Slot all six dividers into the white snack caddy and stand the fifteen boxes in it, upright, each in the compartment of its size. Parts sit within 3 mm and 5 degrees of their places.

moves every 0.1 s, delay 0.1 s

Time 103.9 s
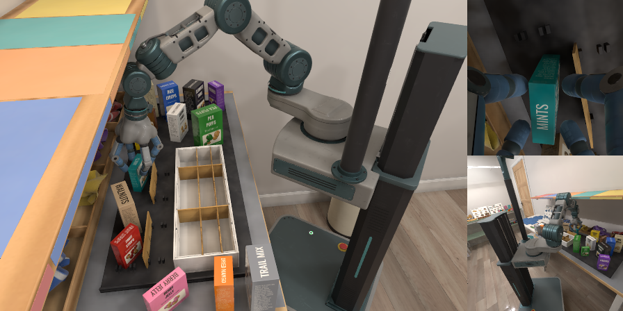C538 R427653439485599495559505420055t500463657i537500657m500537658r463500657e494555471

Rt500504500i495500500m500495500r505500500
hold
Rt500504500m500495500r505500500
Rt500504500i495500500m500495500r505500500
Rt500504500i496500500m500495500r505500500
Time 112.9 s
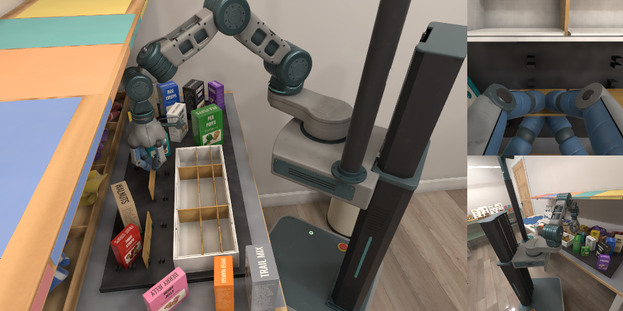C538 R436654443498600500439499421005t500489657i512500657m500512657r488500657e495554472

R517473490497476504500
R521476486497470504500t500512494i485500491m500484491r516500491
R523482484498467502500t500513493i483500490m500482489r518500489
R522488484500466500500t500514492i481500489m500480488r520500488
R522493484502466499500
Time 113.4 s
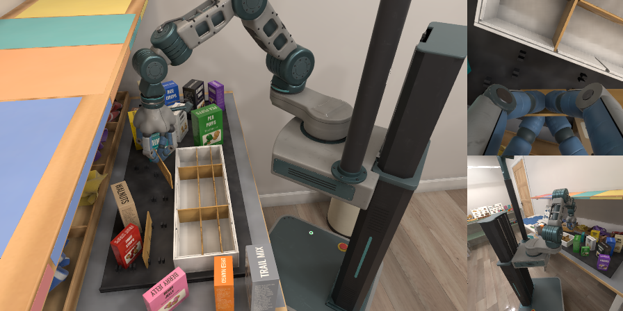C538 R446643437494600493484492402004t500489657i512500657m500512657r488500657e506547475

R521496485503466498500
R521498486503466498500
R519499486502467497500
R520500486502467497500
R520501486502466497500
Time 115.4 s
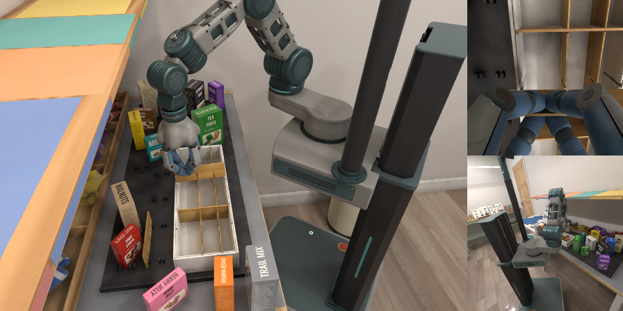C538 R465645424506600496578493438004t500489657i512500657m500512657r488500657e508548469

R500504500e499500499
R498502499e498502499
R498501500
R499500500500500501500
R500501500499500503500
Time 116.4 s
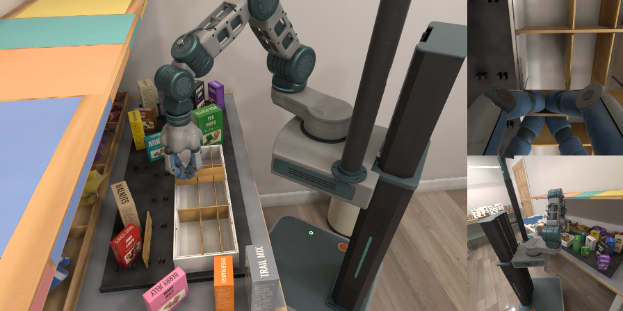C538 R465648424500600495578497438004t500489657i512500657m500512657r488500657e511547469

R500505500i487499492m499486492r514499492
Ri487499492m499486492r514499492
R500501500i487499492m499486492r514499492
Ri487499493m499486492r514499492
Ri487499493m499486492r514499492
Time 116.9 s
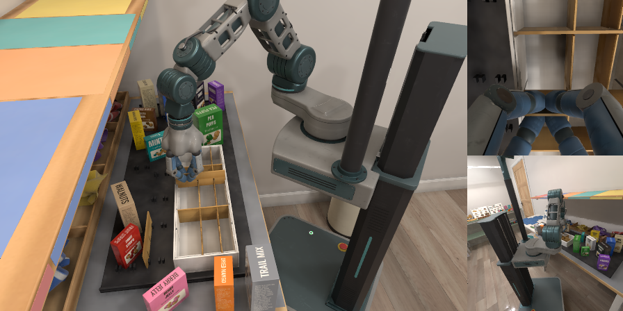C538 R465650424500600495578497438004t500489657i512500656m500512657r488500657e511548469

Ri487499493m499486492r514499492
R500503500i487499493m499486492r514499492
R501509500i487499493m499486492r514499492
R501515500501500501500i487498493m499486492r514498492
R501519500i487498493m499486492r514498492
R500518500i487498493m499486492r514498492
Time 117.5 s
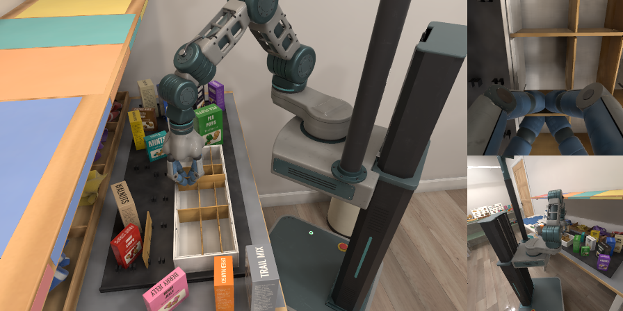C538 R465656424499600496578498438004t500489657i512500657m500512657r488500657e509549467

R500514501i487498493m499486492r514498492
R500508501i487498493m499486492r514498492
Ri487498493m499486492r514498492
Ri486498492m499486492r515498491
Ri487498493m499487492r514498492
Rt500511494i485498491m499484491r516498491
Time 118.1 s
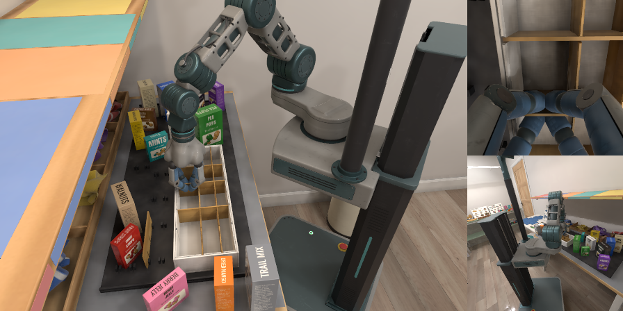C538 R465660424499600496578499438005t500488658i512500657m500512657r487500657e508551466

Rt500509495i488499493m499487493r513499493
Rt500503499i496500498m500496498r505500498
R500499500t500499500i501500500m500501500r499500500
Rt500497500i503500500m500503500r497500500
R500497500t500495500i505500500m500505500r495500500
R500491500t500489499i511500500m500510500r490500499
R500486500t500490500i511500501m500510500r489500500
R500486501t500494500i505500501m500505500r495500500
R500487501t500499500
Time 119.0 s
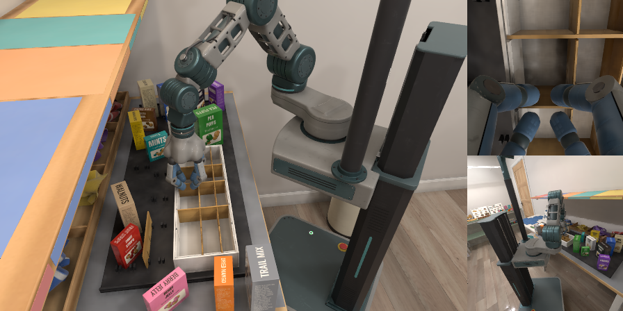C538 R465655424498600496578499438028t500477657i523500657m500523657r476500657e510549467

R500492501t500501500r502500500
hold
hold
hold
R494495495499508501500t500488500i512500500m500512500r487500500
R487490490497516503500t500478500i524500500m500524500r475500500
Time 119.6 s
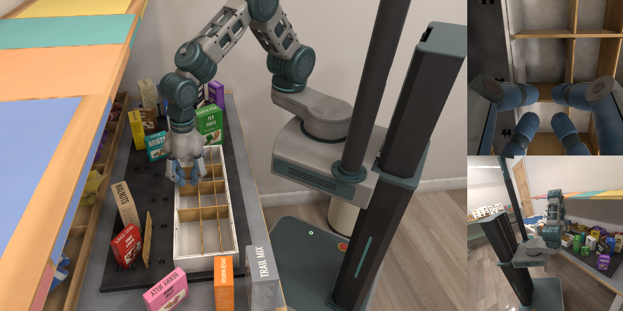C538 R465653424499600496577498437026t500477657i522500658m500523657r478500657e510548468

R479485485495525504500t500477500i526500500m500526500r474500500
R475482482493530505500t500483500
R472480480492533505500m500509500
R471481479491533505500
R469483479491533505500
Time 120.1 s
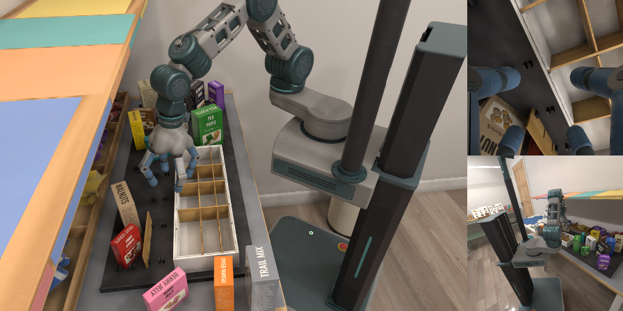C538 R453644415487598489538494408079t500451658i549500658m500549657r451500657e509548466

R468486478490532505500
R466491477490531504500
R466496477490529503500
R471499482492523503500e488514486
R479499487495516502500
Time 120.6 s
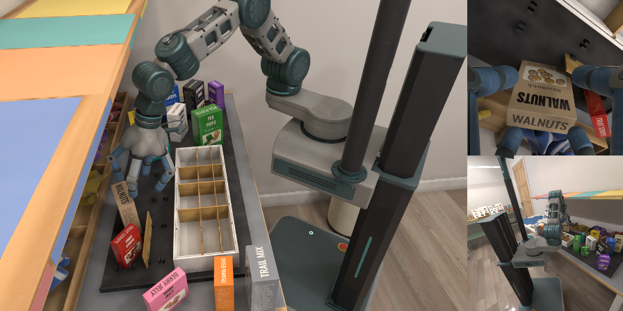C538 R437639405474595484489481403080t500451658i550500658m500549657r451500657e504550460

R490499494497508501500
hold
hold
hold
hold
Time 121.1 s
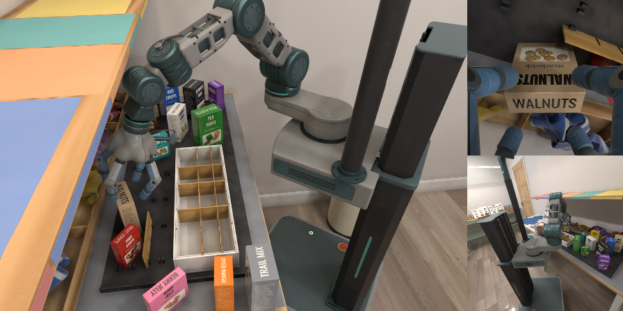C538 R431639401470594483475475406080t500451658i550500658m500549657r451500657e501553457

R497509498
R494518497
R493521497
R495517497
R498509498
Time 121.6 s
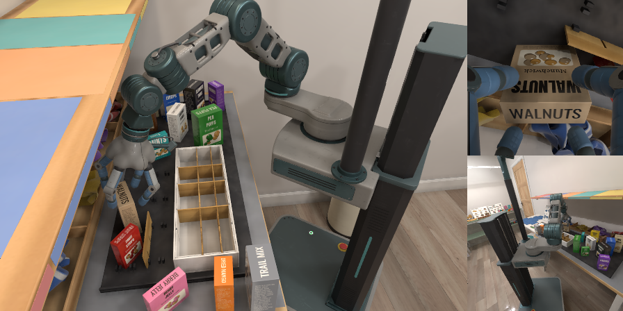C538 R429645400470594483475476406080t500451658i550500658m500549657r451500657e499556455

R499504499
hold
hold
hold
Rt500505500i494500500m500495500r505500500
hold
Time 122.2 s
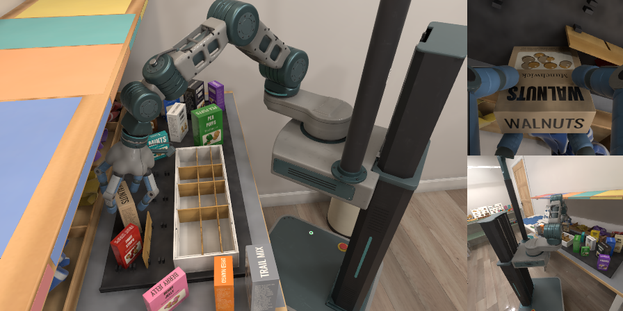C538 R428647400470594483475475406078t500452658i549500658m500549658r451500657e498558454

Rt500505500m500495500
Rt500505500i494500500m500495500r505500500
Rt500505500i494500500m500495500r505500500
Rt500505500i494500500m500495500r505500500
Rt500502500i498500500m500499500r505500500
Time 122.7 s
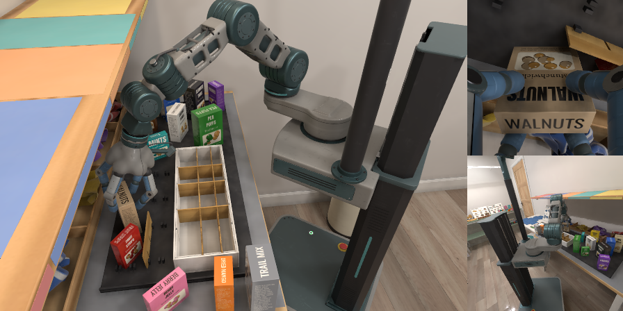C538 R428647400470594483475475406064t500459658i541500658m500542658r458500658e498558454

Rt500504499i494500498m500494499r505500499
Rt500509497i485500495m500486496r513500496
Rt500514495i477500492m500478493r521500493
Rt500514495i478500492m500478492r521500493
Rm500481493
hold
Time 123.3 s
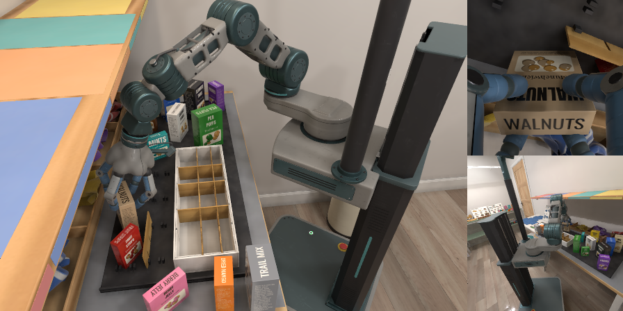C538 R428647400470594483475475406056t500463656i537500657m500538657r462500657e498558454

hold
R499491503501500500500
R498484508501499501500
R495482521502497501500
R494486535503496501500
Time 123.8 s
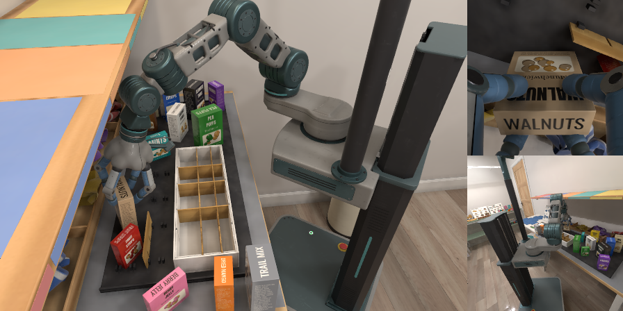C538 R427642403470594484478477405056t500463656i537500657m500538656r462500657e499555457

R492492547504496501500
R494499552504498500500
R501506549502501498500
R508509541500503496500
R515511529499504495500
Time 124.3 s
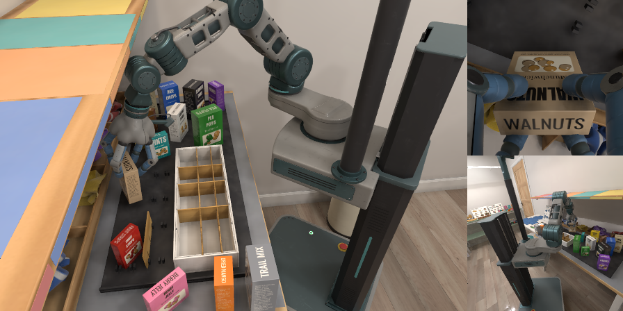C538 R427643427471595488479481404056t500463656i537500657m500538656r462500657e502551470

R517511517498505495500
R511510507499503496500
R504508502
R500505500500500499500
R500501500
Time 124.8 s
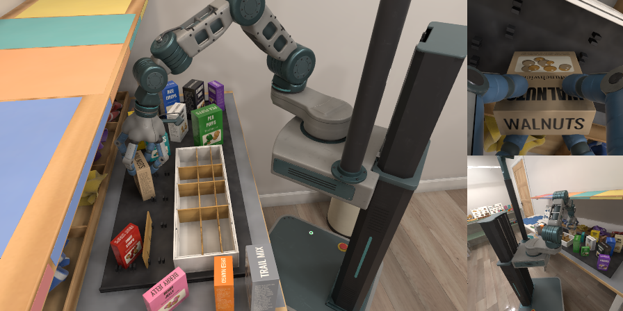C538 R431647432476596487474481405056t500463656i537500657m500538656r462500657e502551473

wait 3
Rt500505498i490500497m500491497r509500497
R500500500t500500499i499500500m500501500r499500500
Rt500498500i502500500m500502500r498500500
Rt500496500i504500500m500504500r496500500
Rt500491501i510500500m500508500r492500500
Rt500489501i511500500m500510500r490500500
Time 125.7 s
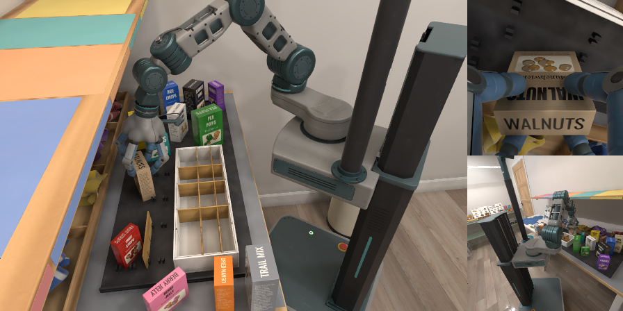C538 R431647432476596487474481406065t500458656i542500657m500542657r458500657e502551473

Rt500492501
Rt500497501i503500501m500503501r497500501
R502494501
R505483503i499500500
R506476503
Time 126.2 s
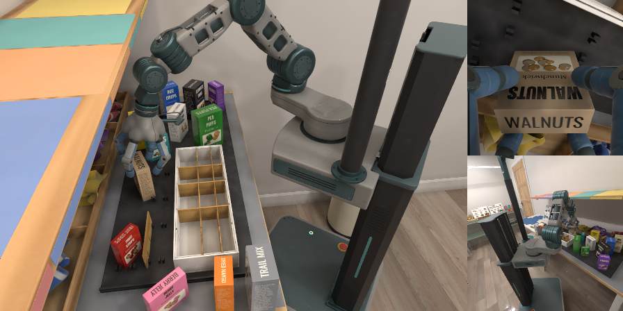C538 R432646432476596487474481406079t500451658i549500658m500549657r451500658e503551473

R506478503
R504485502
hold
R500498500
hold
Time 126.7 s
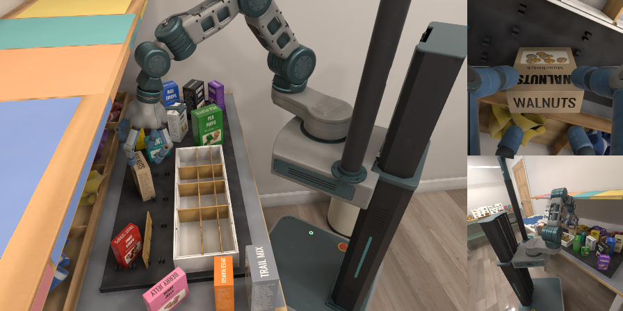C538 R434638433476596487474481406079t500451658i548500657m500549658r451500658e507547476

hold
R507499490499506500500t500506500i494500500m500494500r506500500
R514498478498513499500t500502500i498500500m500498500r503500500
R518498461496521498500t500506498i491500498m500490498r510500498
R516500449495528497500t500505500i495500500m500495500r506500500e499507470
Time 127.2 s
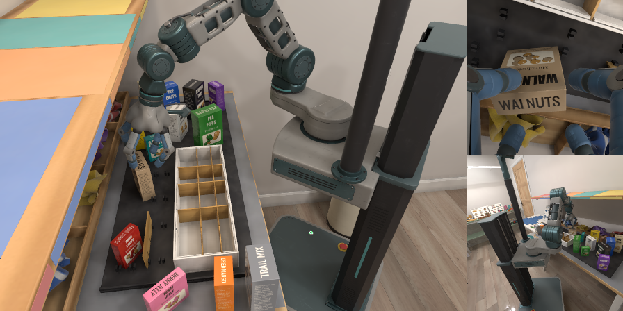C538 R438637425475596488458478412071t500455657i545500657m500545657r456500658e508546471

R509503440495532497500m500495500
R503506436496533497500t500503501i497500501m500497501r504500501
R497509433496532499500t500505500i496500500m500496500r503500500
R493510433497530501500t500504499i495500499m500494499r506500499
R491507437498526502500t500510497i486500496m500486496r514500496
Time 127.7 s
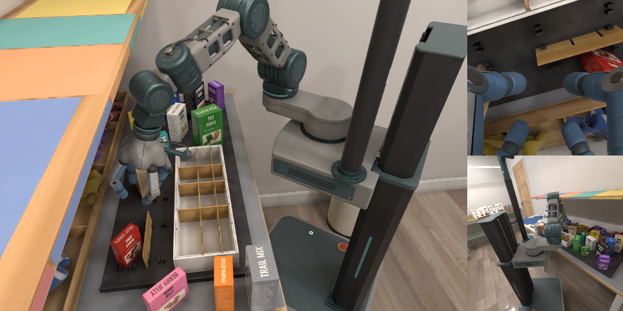C538 R439640392474596496417475451057t500462657i538500657m500538657r463500657e502555445

R489504445499521503500t500502499i497500499m500497499r504500499
R490502459499514503500t500505499i492500498m500492498r508500498
R492501473499509502500t500496502i506500502m500506502r493500502
R495500488m500506502
R498500496
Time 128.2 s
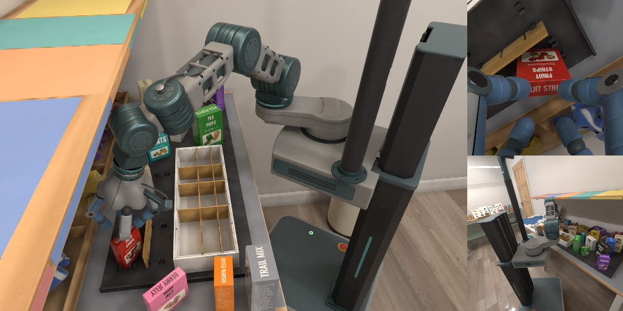C538 R435642373471596501408473473050t500465657i534500656m500533656r467500657e498563425

Ri503500501
R501499500500500501500
hold
hold
R499508501500500498500
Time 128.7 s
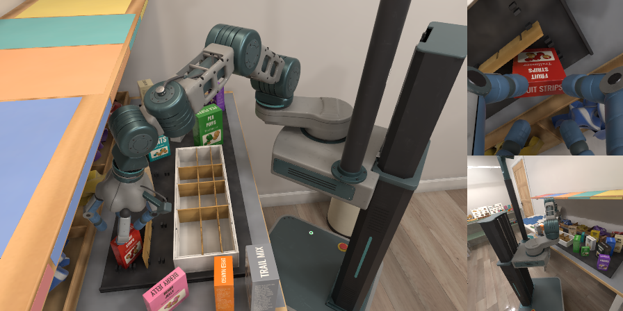C538 R435642373470595501408472473055t500463657i537500657m500537657r464500657e498563425

R499517501500500495500
R498522500501499490500
R498522500501499486500
R498519500501500486500
R498514501501500488500
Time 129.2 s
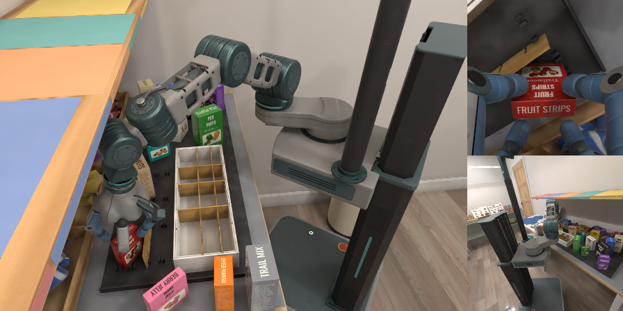C538 R435651373485599503405487472055t500463658i537500657m500537657r464500657e492569423

R500507500501500493500
R500503500
hold
hold
Rt500505500i496500500m500495500r505500500
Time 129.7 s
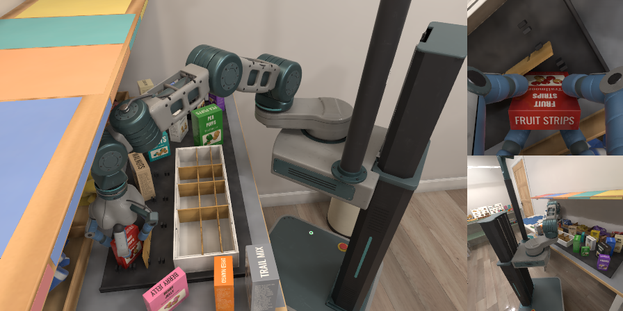C538 R435654373494600504404495472055t500463658i537500657m500537657r464500657e487573421

hold
Rt500505500i496500500m500495500
Rt500505500i496500500m500495500r505500500
Rt500505500i496500500m500495500r505500500
Rt500505500i496500500m500495500r505500500
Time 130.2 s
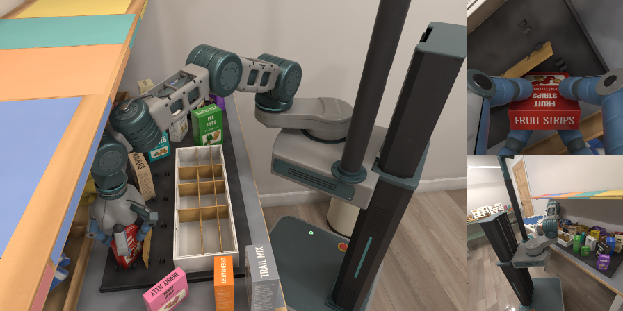C538 R435654373494600504404495472040t500471658i531500657m500530657r470500657e487573421

Rt500501500i496500500m500495500r502500500
Ri496500500m500499500r499500500
Rt500504498i496500498m500495498r506500498
Rt500510496i489500495m500488494r514500494
Rt500515493i481500491m500480490r522500490
Rt500515494i480500491m500479490r522500490
hold
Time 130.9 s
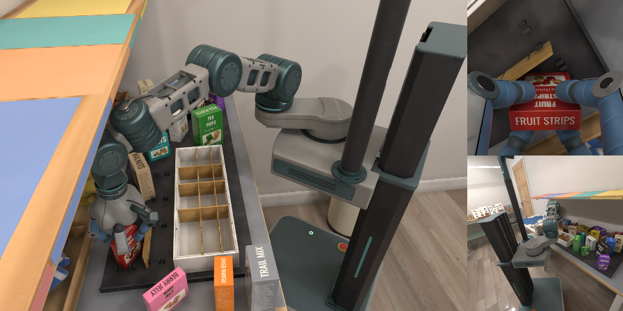C538 R435654373494600504404495472033t500474656i527500656m500526656r474500657e487573421

Rt500513495
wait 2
R500494502500498501500
R501489505500496503500e505494505
R502485511501491506500
R504483519502487509500
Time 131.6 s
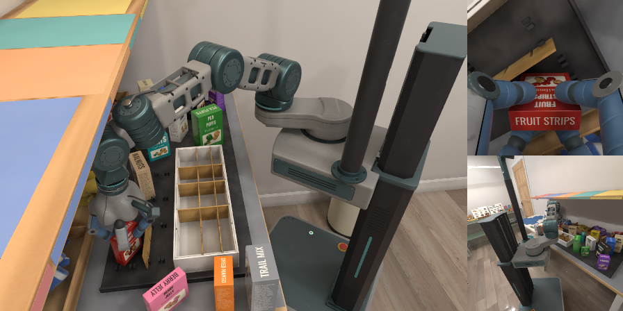C538 R435651374491599504406492468033t500474657i527500656m500526656r474500657e488572422

R505481528504484510500
R507481535505484509500
R511480542506484507500
R515479547506485504500
R520481551505488499500
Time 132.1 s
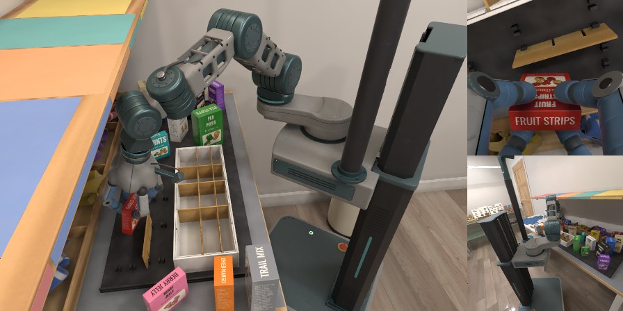C538 R438641391474596505421482442032t500474657i527500656m500525656r474500657e499559436

R523485551505491494500
R522489552505492490500
R519492553505492489500
R513494556504491490500
R509495557503490491500
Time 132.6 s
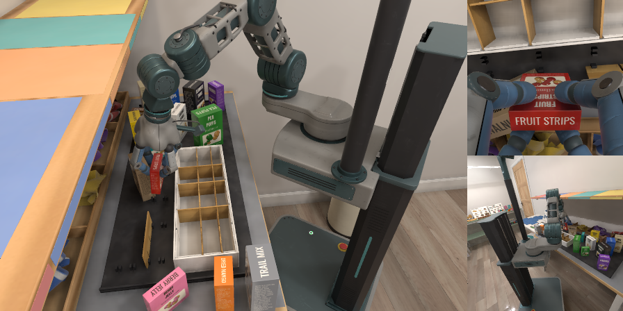C538 R449635418484598509431495428032t500474657i527500656m500525656r474500657e508547456

R505496559502490492500
R503497559501491493500
R502497559500492494500e508497534
R501497559499493495500i482499492m499482492r520499491
R500499559499493496500
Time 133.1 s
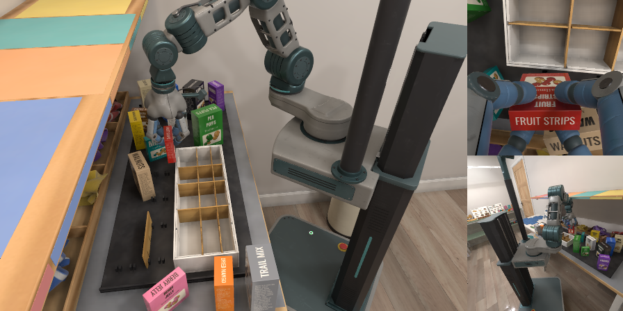C538 R451633449494599509444504417032t500474657i527500656m500525656r474500657e513542475

R499502557498493497500
R498508551498493498500
R498516543497492499500
R500529531497493500500
R502539522496494500500
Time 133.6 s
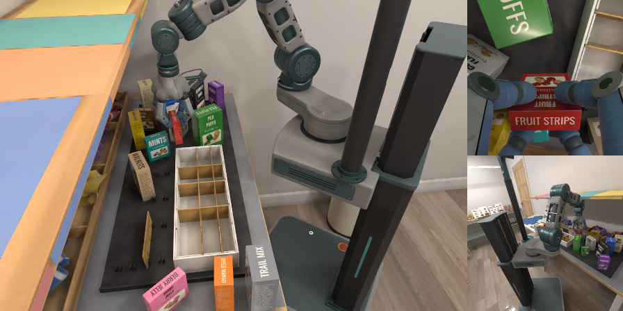C538 R451638475497600504456502410032t500474657i527500656m500525656r474500657e516542489

R506537514496497500500
R508528508497500500500
R506518502
R502510500499500501500
R499505500i482499492m499482492r520499491
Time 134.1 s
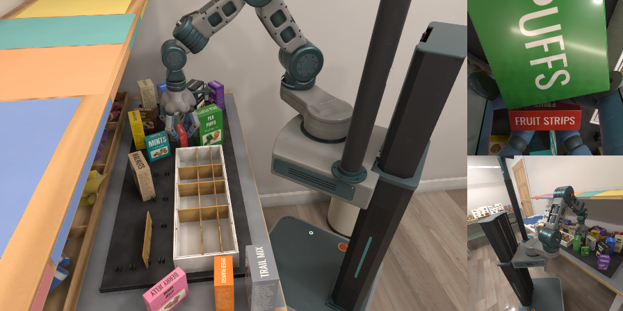C538 R453653480497600499459498409032t500474657i527500656m500525656r474500657e513545493

Ri482499492m499482492r520499491
Ri482499492m499482492r520499491
Ri482499492m499482492r520499491
Ri482499492m499482492r520499491
Rt500506497i490499496m500491496r510499496
Rt500501500i500500499m500500499r500500499
Rt500498500i502500500m500502500r498500500
Rt500496500i504500500m500504500r496500500
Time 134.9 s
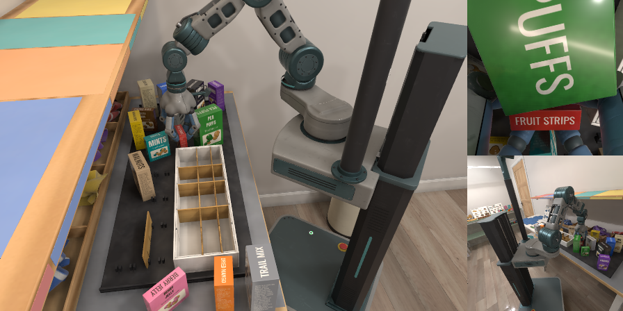C538 R453654480496600499459497409034t500473657i528500656m500527656r473500657e512545493

Rt500492500i508500500m500508500r492500500
Rt500491500i509500501m500509501r492500500
Ri507500501
Rt500498501i502500501m500503501
R501494500r499500500
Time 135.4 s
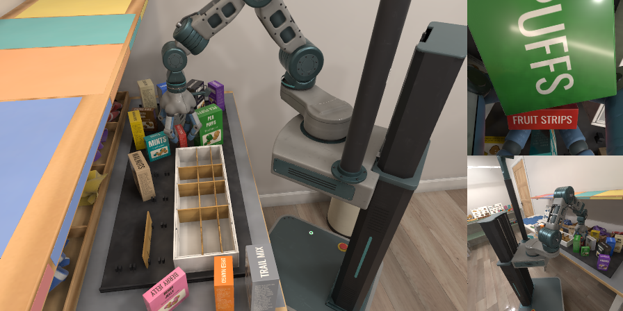C538 R453654480496600499459497409054t500463657i537500657m500536657r464500657e512545493

R501482500t500501500
R501476500
R501477500
R501484500
hold
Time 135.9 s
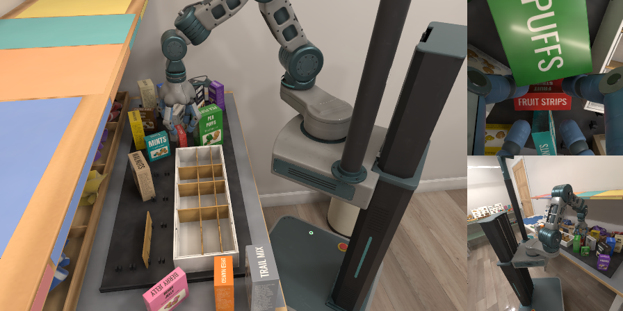C538 R454645480496600499459497409053t500464657i536500657m500536657r463500657e516543494

hold
hold
hold
R498497489t500505500i494500500m500494500r505500500
R496495476t500511500i488500500m500488500r511500500
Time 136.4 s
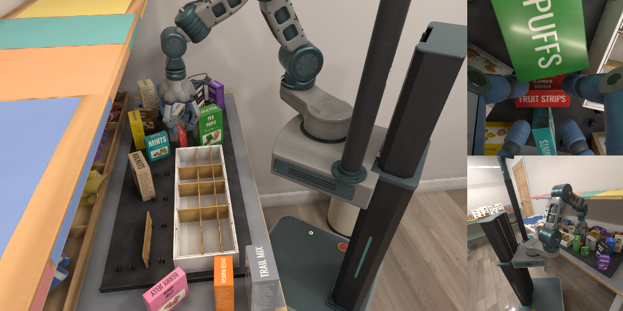C538 R454643479496600498459497409052t500465657i536500658m500535658r464500657e517542494

R496495460501501499500t500511500i488500500m500488500
R497497449501503499500t500510500i490500500m500493500r511500500
R499499444501505499500t500505500m500495500r504500500e488506473
R501500443500506499500t500503500m500497500r504500500e490507474
R503501444500506500500t500502499i496500498m500496498r502500499
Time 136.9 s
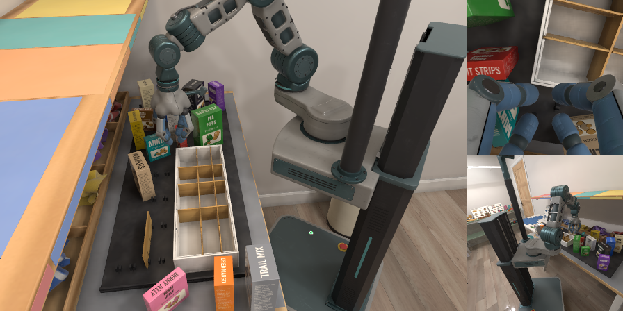C538 R453642453498600500454499411027t500478657i523500658m500523658r476500657e511544482

R502502443499506500500t500505498i491500496m500491496r508500497
R502504442499506500500t500501500i498500499m500497499r501500500
R501504443500505501500t500503499i495500498m500494498r505500498
R499506444500505501500t500505498i492500497m500492497r507500497
R495507445499504501500t500498501i504500502m500504502r498500502
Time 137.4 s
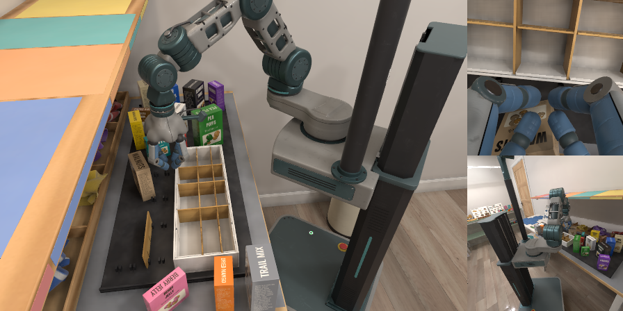C538 R453644424497600500445499417015t500482656i516500655m500516655r482500655e505548465

R489511447499504501500
R484514448499503502500
R482516451499503502500
R483516456499503501500
R486514466499503501500
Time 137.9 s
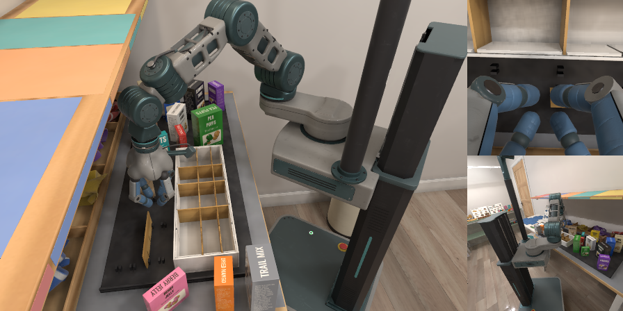C538 R445651398496600500440498420024t500479657i521500657m500521657r479500658e495558445

R490511477499502501500e490518482
R495505489
hold
R500500500
hold
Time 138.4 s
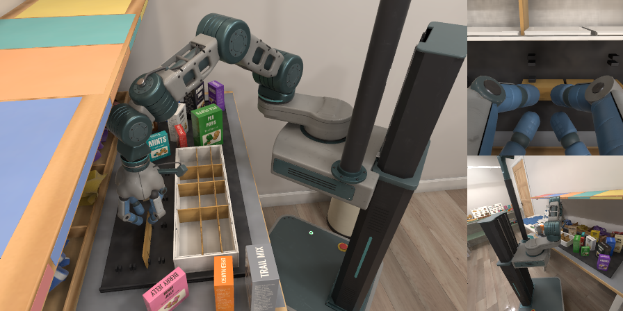C538 R443654391496600499438497421024t500479657i521500657m500521657r479500658e492562440

R500500501500501500500
hold
hold
R500508500
R500515500
R499518500
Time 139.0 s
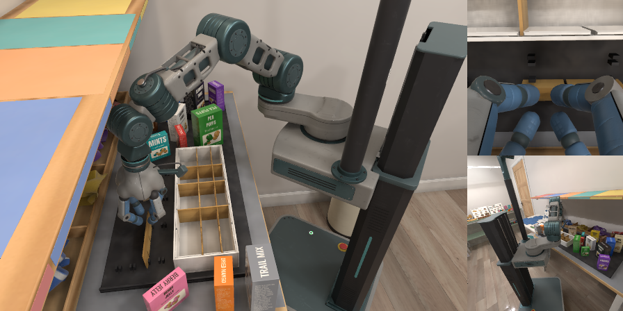C538 R443656391496600499438497422024t500479657i521500657m500521657r479500658e492564439

R499514500
R500508500
hold
hold
hold
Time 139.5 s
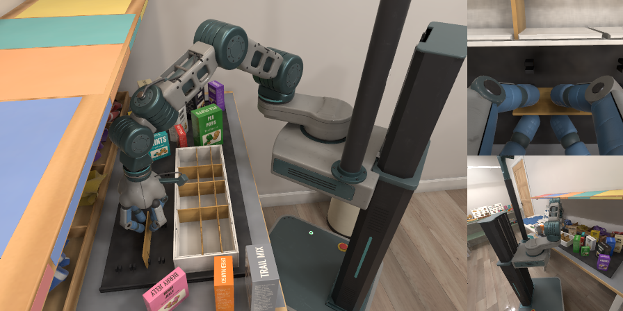C538 R442661391495600499438497422024t500479657i521500657m500521657r478500658e491565439

Rt500505500i496500500m500495500r505500500
hold
Rt500505500i495500500r506500500
Rt500505500i495500500m500495500r506500500
Rt500505500i495500500m500495500r506500500
Rt500505500i495500500m500495500r506500500
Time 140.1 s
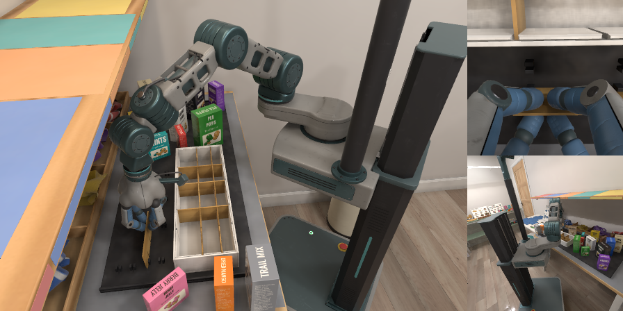C538 R442661391495600499438497422012t500485658i516500657m500516657r485500658e491565439

Rt500500499i495500500m500495500r501500499
Rt500504498i496500498m500495498r506500497
Rt500509495i488500493m500488493r514500492
Rt500514493i481500488m500481488r521500487
Rt500514492i480500487m500480487r522500486
Rt500513493i481500488m500481488r521500487
